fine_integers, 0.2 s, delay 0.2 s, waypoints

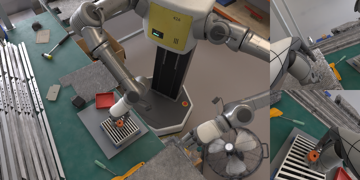R 590 16 75, 0 0 -100, 86 -50 0, 16, tips 15 29 134, 16 73 135, 7 49 67, -11 47 60. L 589 307 219, 33 -41 -85, -82 32 -47, 23, tips 14 -23 134, 16 -78 135, 7 -47 80, -11 -43 72. Base. Camera 977 303 1026, -51 -28 -82, -51 86 2
59014,1561,7516,27204,15663,-56,1579,1492,2860,13440,1626,7266,13507,662,4853,6743,-1071,4706,6009,58894,30725,21861,-15957,25050,-8364,2282,1412,-2344,13402,1644,-7804,13548,688,-4687,8032,-1092,-4347,7150,0,0,0

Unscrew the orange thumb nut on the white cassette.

59071,1461,7431,30121,8616,-28,1718,1492,2760,13440,1625,7366,13507,661,4771,6810,-1069,4712,6006,58839,30704,21887,-16049,25000,-8457,2399,1399,-2331,13432,1632,-7823,13549,682,-4689,8068,-1115,-4349,7168,69,-47,4
